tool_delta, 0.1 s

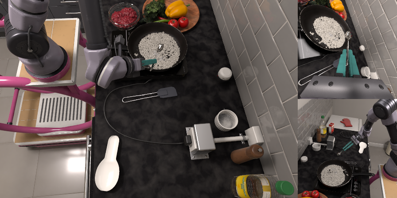R 32 614 438, 62 57 54, 77 -56 -30, 7. Camera 1731, 3 91 41, 100 -3 0

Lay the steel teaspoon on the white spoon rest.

R468493456493496513493
